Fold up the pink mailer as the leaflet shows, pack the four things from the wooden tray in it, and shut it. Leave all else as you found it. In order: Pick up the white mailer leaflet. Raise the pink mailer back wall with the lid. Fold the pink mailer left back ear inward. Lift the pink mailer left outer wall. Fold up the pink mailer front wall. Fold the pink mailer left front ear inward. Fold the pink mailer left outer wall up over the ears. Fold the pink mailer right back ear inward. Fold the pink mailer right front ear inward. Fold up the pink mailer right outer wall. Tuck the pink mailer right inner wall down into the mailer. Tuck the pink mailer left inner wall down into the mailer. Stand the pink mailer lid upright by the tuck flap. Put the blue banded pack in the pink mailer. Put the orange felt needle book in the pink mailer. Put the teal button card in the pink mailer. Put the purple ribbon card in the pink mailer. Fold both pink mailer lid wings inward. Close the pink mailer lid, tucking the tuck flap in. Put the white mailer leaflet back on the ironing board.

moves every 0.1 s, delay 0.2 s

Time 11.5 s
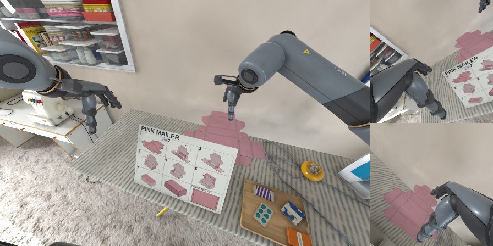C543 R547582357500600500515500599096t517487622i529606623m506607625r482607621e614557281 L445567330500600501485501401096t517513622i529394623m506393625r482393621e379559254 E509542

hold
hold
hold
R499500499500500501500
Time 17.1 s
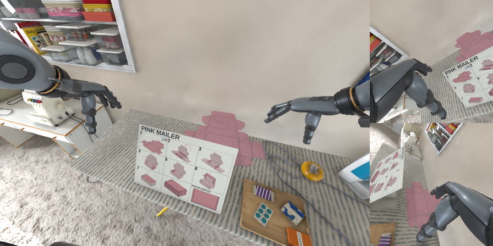C543 R587581327498600503441496580096t517487622i529606623m506607625r482607621e629529222 L445567330500600501485501401096t517513622i529394623m506393625r482393621e379559254 E509542

hold
L502500500500499498500
L505501499499499496500
L508501499498498494500
L511501499498497492500
L514501498497496490500
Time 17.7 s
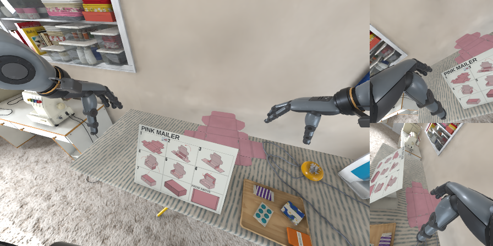C543 R587581327498600503441496581096t517487622i529606623m506607625r482607621e629529222 L447568329506600499487500401096t517513622i529394623m506393625r482393621e380559255 E509542

L517501497496495488500
L520501497495494485500
L521500496493493483500
L523499495492493481500
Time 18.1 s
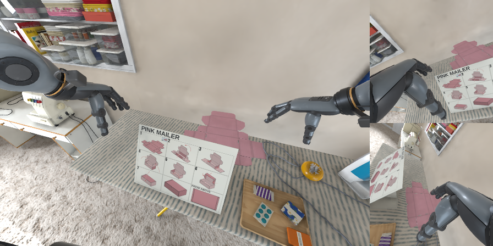C543 R587581327498600503441496581096t517487622i529606623m506607625r482607621e629529222 L455568328524597495494496400096t517513622i529394623m506393625r482393621e380560256 E509542

L526498495491492480500
L528496494488490478500e501509506
L529494494485489476500
L529492494483488475500
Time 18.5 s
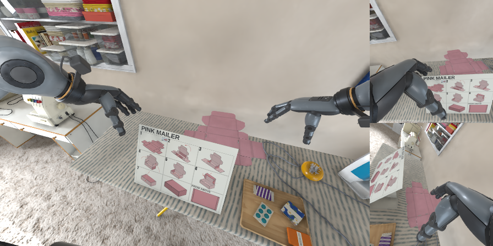C543 R587581327498600503441496581096t517487622i529606623m506607625r482607621e629529222 L468566326553583486504481402096t517513622i529394623m506393625r482393621e380562257 E509542

L529490493481487475500
L528488493478487474500
L527486494474486473500e503510508
L526485495471486473500e502512507
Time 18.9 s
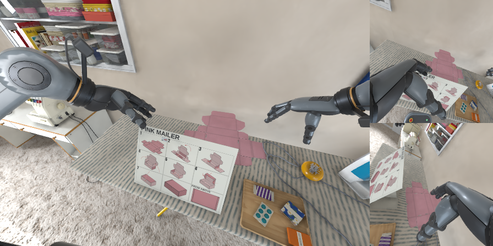C543 R587581327498600503441496581096t517487622i529606623m506607625r482607621e629529222 L482561322583551479509451413096t517513622i529394623m506393625r482393621e381563260 E509542

L525484496468486473500e503510508
L523483498464486473500e502509506
L520484499461486474500e504509507
L518485500458487476500e504509508
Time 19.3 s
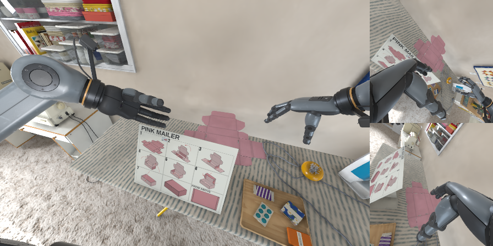C543 R587581327498600503441496581096t517487622i529606623m506607625r482607621e629529222 L493552321599503486495415448096t517513622i529394623m506393625r482393621e382567263 E509542

L517486502454488477500e504508510
L516488504451489478500e504507510
L514490506449490479500e505508509
L513491508447491481500e505508510
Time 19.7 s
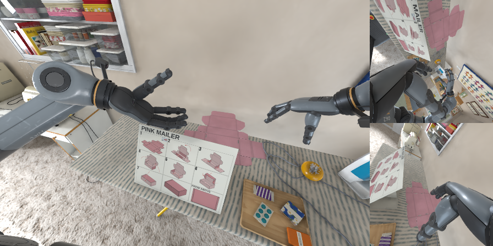C543 R587581327498600503441496581096t517487622i529606623m506607625r482607621e629529222 L501545323593468516466407510096t517513622i529394623m506393625r482393621e384570268 E509542

L513492508445493481500e505507511
L512493510443494481500e506506512
L512492514441495480500e507506513
L512489517440495479500e509505515
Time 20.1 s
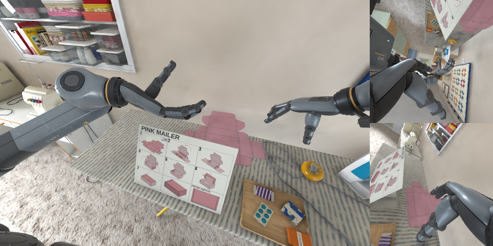C543 R587581327498600503441496581096t517487622i529606623m506607625r482607621e629529222 L506541328579472554439456566096t517513622i529394623m506393625r482393621e386573273 E509542

L511487522439495479500e510504517
L510485527438494477500
L509484534437493475500
L508486537438492476500
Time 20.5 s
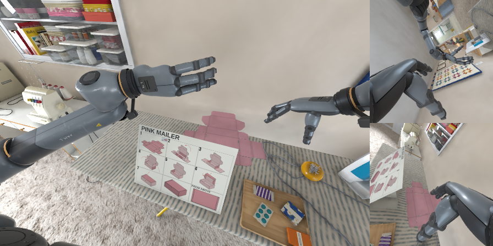C543 R587582327498600503441496581096t517487622i529606623m506607625r482607621e629529222 L511537339570509570434546560096t517513622i529394623m506393625r482393621e390574280 E509542

L508490537441490477500
L508496534446489480500
L508503530450489483500
L508509526453488486500e515494520
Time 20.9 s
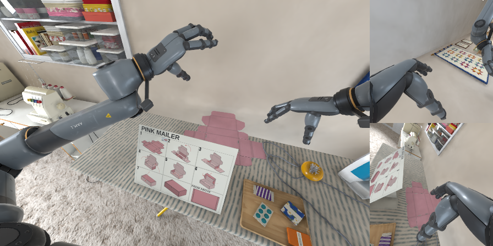C543 R587582327498600503441497581096t517487622i529606623m506607625r482607621e629529222 L515535354571544555457589485096t517513622i529394623m506393625r482393621e396572290 E509542

L508515521456487490500e516490520
L507521517461486494500e517490519
L506525513467486500500e516493517
L504528509472487505500e516493516
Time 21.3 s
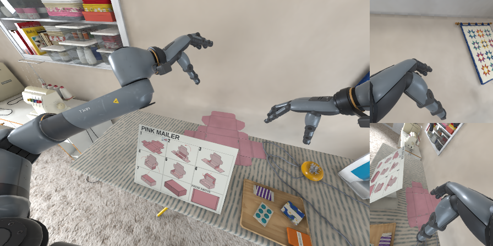C543 R587581327498600503441497581096t517487622i529606623m506607625r482607621e629529222 L519542363572562531479563425096t517513622i529394623m506393625r482393621e403568299 E509542

L502531504476489509500e517495515
L499532501480491513500e516498513
L497531498484495516500e517499512
L496529495487498518500e516499511
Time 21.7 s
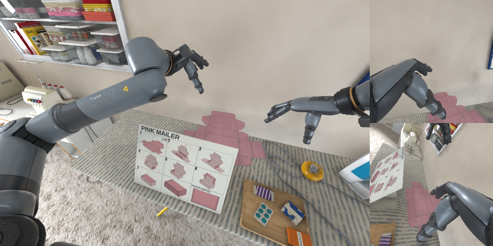C543 R587581327498600503441496581096t517487622i529606623m506607625r482607621e629529222 L519556365560579516489527404096t517513622i529394623m506393625r482393621e411567305 E509542

L494529493489500520500e518501511
L493526491491503520500e516503509
L493522490492505519500e515501508
L493519490493506518500e514502507
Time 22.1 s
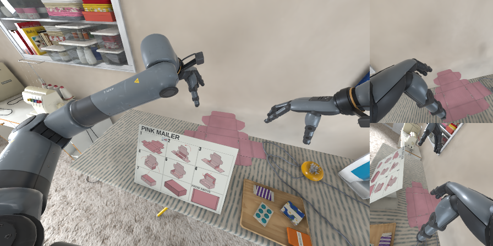C543 R587581327498600503441496581096t517487622i529606623m506607625r482607621e629529222 L516570361535594500485506401096t517513622i529394623m506393625r482393621e417568310 E509542

L493517490493507517500e515503507
L493514490493507515500e514503506
L494510491494507513500e510503504
L495508492496506511500e508502503
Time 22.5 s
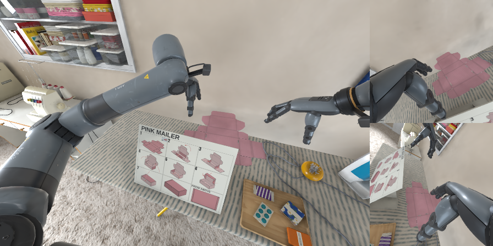C543 R587581327498600503441496581096t517487622i529606623m506607625r482607621e629529222 L512578356510599487475490404096t517513622i529394623m506393625r482393621e423569313 E509542

L495506494496505509500e507500503
L496504495497504506500e505501502
L498503497498503504500e503501501
L499502498
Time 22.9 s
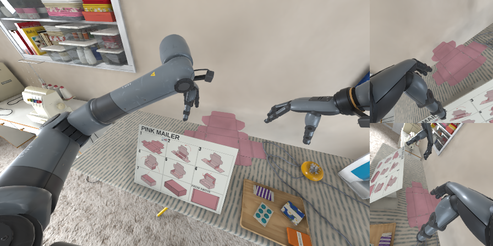C543 R587581327498600503441496581096t517487622i529606623m506607625r482607621e629529222 L509580353496598481470481407096t517513622i529394623m506393625r482393621e426570314 E509542

hold
hold
L499503498t500499500i500501500m500501500r500501500
L499506497t500494502i499506501m500507500r501507500e494498498
L499508496t500489501i499511501m500512500r501512500e492494498
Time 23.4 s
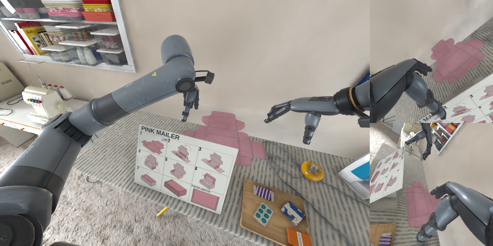C543 R587581327498600503441496581096t517487622i529606623m506607625r482607621e629529222 L509581353494598480469479407096t517513622i529394624m506393625r482393621e426570314 E509542

L498508496t500485501i499514501m500512500r501512500e493495498
L498508496t500488500i499512500m500512500r501512500e495498498
L499508496t500489500i499511500m500512500r501512500
L499508496t500488500i499511500m500512500r501512500
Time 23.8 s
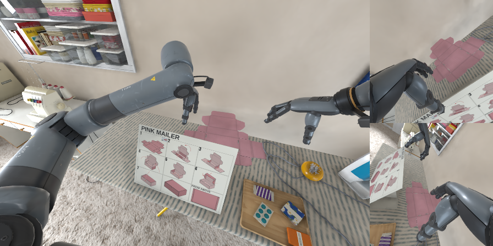C543 R587581327498600503441496581096t517487622i529606623m506607625r482607621e629529222 L509585351494598480469479407075t517499624i528408625m506406625r483406621e423568313 E509542

L498507496t500493500i499506500r501507500
L498507496t500491500i500504500m500501500r500505500
L499508496t500501500m500502500r500502500
L499508497t500497500i500503500m500504500r500503500
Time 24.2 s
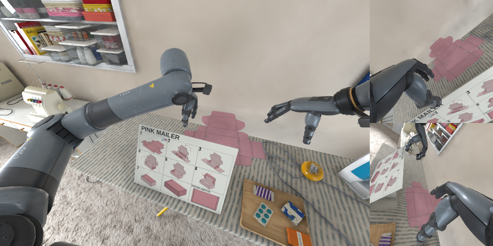C543 R587581327498600503441496581096t517487622i529606623m506607625r482607621e629529222 L508588349494598480469479407052t517487624i527419625m506419625r484419621e421570311 E509542

L499508497t500491498i499507499
L498508496t500499500i500502500m500502500r500502500
L498508496t500495500i500504500m500503500
Lt500503501i500498500m500501500
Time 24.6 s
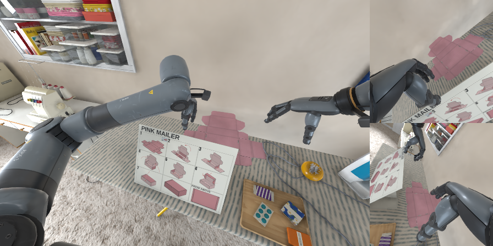C543 R587581327498600503441496581096t517487622i529606623m506607625r482607621e629529222 L508592348494598480469480407041t517481623i526425624m506422625r485422621e420572310 E509542

L500501499
hold
hold
L498508495t500499500i500502500m500502500r500502500
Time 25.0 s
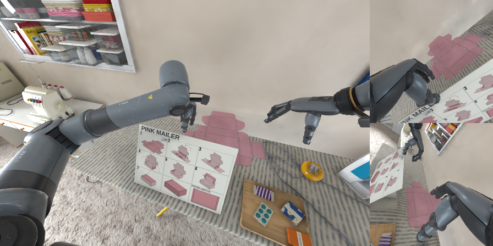C543 R587581327498600503441496581096t517487622i529606623m506607625r482607621e629529222 L507593347494598480469479407043t517483624i526423624m506423625r485423621e420573310 E509542

L496515490t500494499r501506500
L495518489t500497500m500502500r500502500
L495518489500499500500t500493500i499506500m500507500r501506500
L496519490t500491500i499511500m500511500r500505500
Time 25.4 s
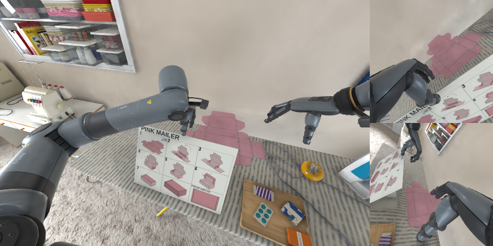C543 R587581327498600503441496581096t517487622i529606623m506607625r482607621e629529222 L506598344494598480469479407039t517480623i526425624m506425625r485426621e417575307 E509542

L497520490t500489498i500505499m500503499
L498520490t499500500i500501500m500501500
L497518491t500499500i500503500m500503500r500505500
L498511495t501493498i500505499m500504499
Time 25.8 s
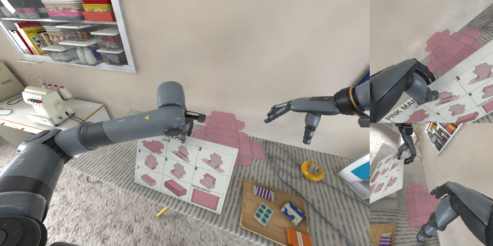C543 R587581327498600503441496581096t517487622i529606623m506607625r482607621e629529222 L505606340494598480470480407021t517470623i525433624m506432624r485431621e414579304 E509542

Lt500500501i500501500m500501500r500502500
L500500500t500499500i500500501m500501500r500501500
Lt501492497i500505499m500503499r500504500
Lt500499500i500501500m500501500r500503500
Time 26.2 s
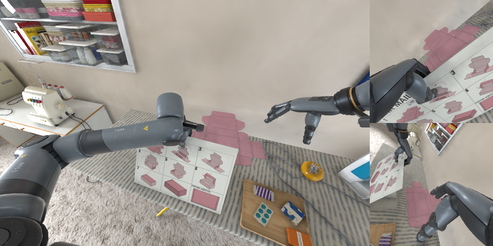C543 R587581327498600503441496581096t517487622i529606623m506607625r482607621e629529222 L504610338494598480470479407018t517469623i525435624m506435624r486435621e413580303 E509542

Lt499499501i500504500m500504500r501506500
Lt499502502m500503501r500506500
Lt500498501m500504501r500503500
Lt500496500i500504500m500504500r500499499
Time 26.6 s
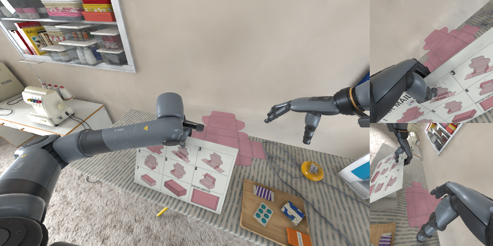C543 R587581327498600503441496581096t517487622i529606623m506607625r482607621e629529222 L504610338494598480470479407012t517467623i525438624m506438624r486440622e413580303 E509542

Lt500496500i500504500m500505500
Lt500495500i500504500m500505500
Lt500496500i500505500m500499500
Lt500496500i500505500m500498500
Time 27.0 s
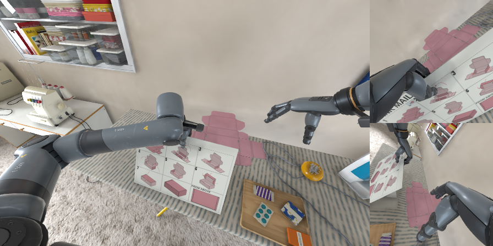C543 R587581327498600503441496581096t517487622i529606623m506607625r482607621e629529222 L504610338494598480470479407004t517463623i524443625m506443625r486440621e413580303 E509542

Lt501492497i500504498m500504498
Lt502481492i499511495m500509497r500502499
Lt504471485i499518491m500511495r500504499
Lt504471484m500511495
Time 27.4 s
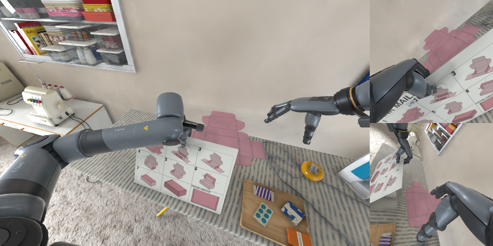C543 R587581327498600503441496581096t517487622i529606623m506607625r482607621e629529222 L504610338494598480470479407000t517460623i524444625m506443625r486440621e413580303 E509542

Lt505472485i498519491
Lr500503499
Lm500511495
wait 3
L497495491
L494490482
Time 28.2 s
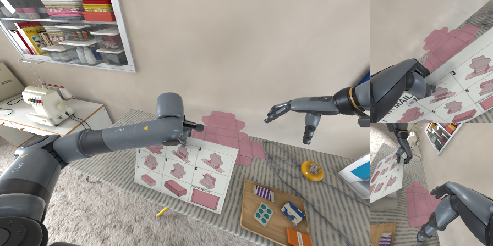C543 R587581327498600503441496581096t517487622i529606623m506607625r482607621e629529222 L504610338494598480470479407000t516458622i524445624m506444625r486442620e413580303 E509542

R500500499 L492486478
L492483478
L494479482
L496475487
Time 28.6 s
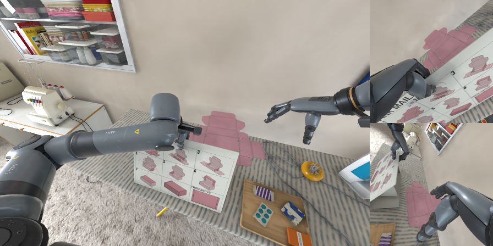C543 R587581327498600503441496580096t517487622i529606623m506607625r482607621e629529222 L501605330494598481470480407000t517458622i524445624m506445624r487443620e410579301 E509542

L498469496
L498466504499499501500
L486478513499493501500
L472492520500486500500
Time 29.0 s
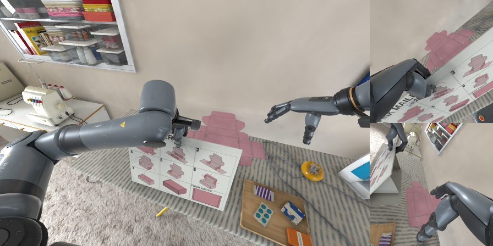C543 R587581327498600503441496581096t517487622i529606623m506607625r482607621e629529222 L500592327494598480470479407000t517458622i524445624m506445624r487443620e411574303 E509542

L464499523500482500500e478492484
L462499523500481500500
L462499523500481500500e480485484
L464500523500482501500e481480485
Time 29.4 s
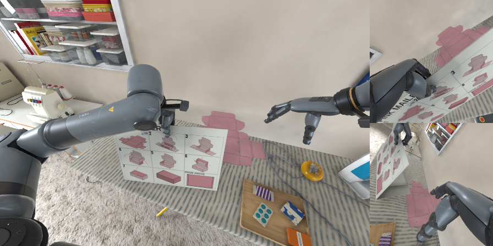C543 R587582327498600503441496581096t517487622i529606623m506607625r482607621e629529222 L486591337499598479494479402000t517458622i524445624m506445624r487443620e403571297 E509542

L465499523500482501500e484483486
L465499523500482500500
L464499523500482500500
L463499523500482501500
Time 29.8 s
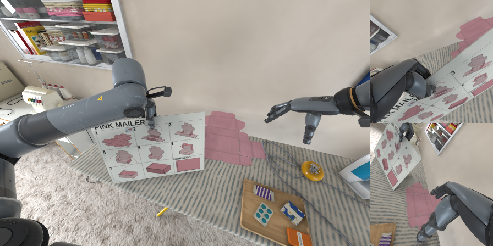C543 R587581327498600503441496581096t517487622i529606623m506607625r482607621e628529222 L470590347505598479521479405000t517458622i524445624m506445624r487444620e395564291 E509542

L464499523500482501500
L464499522500482501500
L465499522501482500500
L465499523501481500500
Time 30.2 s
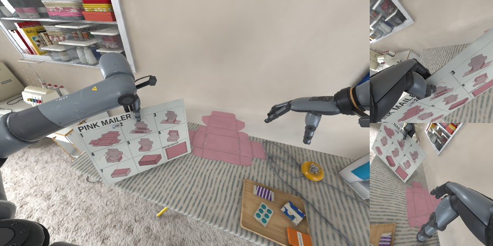C543 R587581327498600503441496581096t517487622i529606623m506607625r482607621e629529222 L454590357510598481547478414000t517458622i524445624m506445624r487444620e393563288 E509542

L464499522500482501500
L464499522500482501500
L464499522500482500500
L465499523501482500500
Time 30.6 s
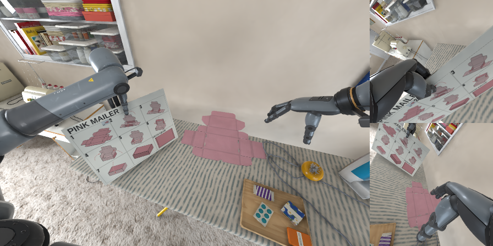C543 R587581327498600503441496581096t517487622i529606623m506607625r482607621e629529222 L438590367515598485569479431000t517458622i524445624m506445624r487443620e393562288 E509542

L465499522501482501500e505498507
L466500521500482501500e506497508
L470503519500484501500
L476509515500488501500
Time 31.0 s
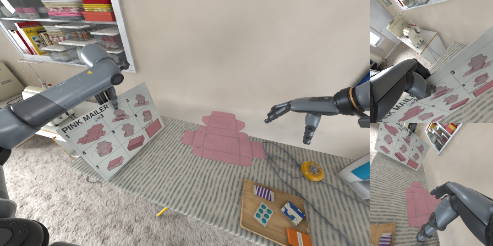C543 R587582327498600503441496581096t517487622i529606623m506607625r482607621e629529222 L423591377519598489585479452000t517458622i524445624m506445624r487444620e395562291 E509542

L487517508501493500500
L497522502501498500500t506472486m500511495
L499521499
L498517500
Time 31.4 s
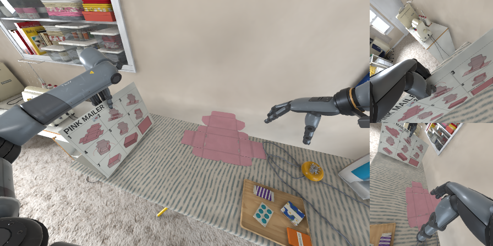C543 R587582327498600503441497581096t517487622i529606623m506607625r482607621e629529222 L416598382520598492590479463000t517458623i524445624m506445624r487444620e396564292 E509542

L494513502
L489510504
L486507506
L484506506
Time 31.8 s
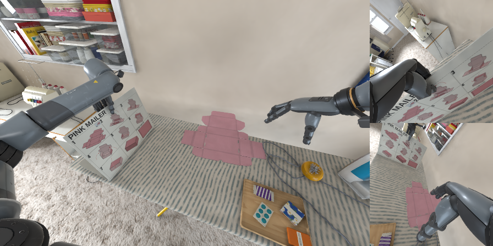C543 R587582327498600503441496581096t517487622i529606623m506607625r482607621e629529222 L413605383519598492590479463000t517459623i524445624m506445624r487444619e396567291 E509542

L485507506
L486507506
L488507505
L488507505
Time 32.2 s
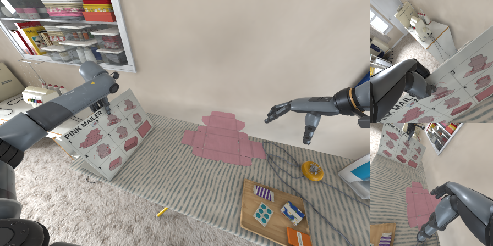C543 R587582327498600503441496581096t517487622i529606623m506607625r482607621e629529222 L406607386519598492590479462000t517459623i524445624m506445624r487444620e396567292 E509542

L488508506
R501500500 L490507506
L494504503
hold
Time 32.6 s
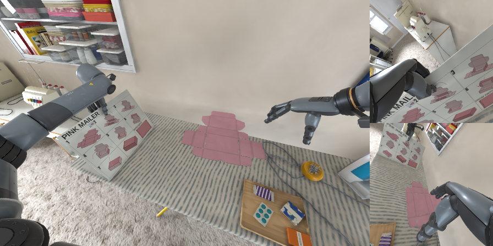C543 R587582327498600503441496580096t517487622i529606623m506607625r482607621e629529222 L401610388520598492590479462000t517458623i524445624m506445625r487443620e397568293 E509542

hold
R499500501
L499500501500500500500
hold
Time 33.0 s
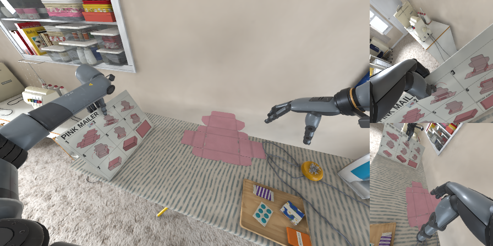C543 R587582327498600503441496581096t517487622i529606623m506607625r482607621e629529222 L400610388519598492590479462000t517459623i524445624m506445625r487443620e397568293 E509542

hold
L500500500
L500501500t504476489i499516492m500509495
Lt502490496i499507497m500504498r500501500
Lt500501500i500499500m500499500r500499500
Lt500501500i500499500m500499500
Lt500501500i500499500m500498500r500498500
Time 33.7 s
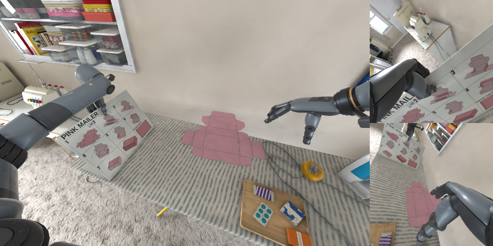C543 R587582327498600503441496581096t517487622i529606623m506607625r482607621e629529222 L400610388520598492590479462000t517459623i524444624m506445625r487443620e397568293 E509542

Lt500502500i500498500m500498500r500497500
Lt500504500i500496500m500496500r500495500
L500500500t500512500i501490500m500491500r499490501
Lt500517500i501486500m500487499r499486501
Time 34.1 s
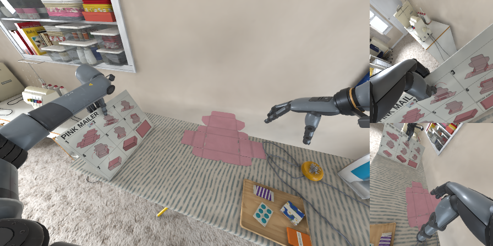C543 R587582327498600503441496581096t517487622i529606623m506607625r482607621e629529222 L400611388519598492590479462005t517463623i525441624m506441625r486439620e397568292 E509542

Lt500518500i502484500m500487499r498483501
Li501490500m500489500r499489500
Lr500496500
Lr500501500
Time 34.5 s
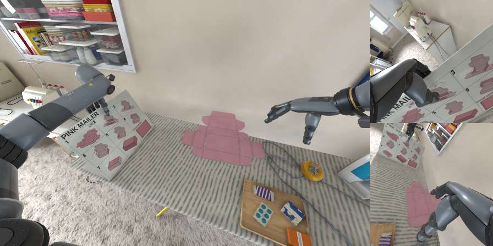C543 R587582327498600503441496581096t517487622i529606623m506607625r482607621e629529222 L400611388519598492590479462040t517482623i526424625m506426624r485421621e397568292 E509542

Lr500502500
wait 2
Lt500500501
hold
L500499500
L497493501
L493485503
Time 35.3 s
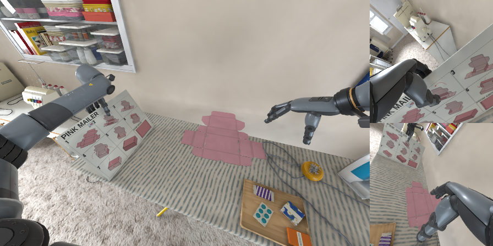C543 R587582327498600503441496581096t517487622i529606623m506607625r482607621e629529222 L400611388519598492590479462044t517484624i526423625m506423624r485423621e397568292 E509542

L491480504
L491479504500500501500
L490475505
L488471505
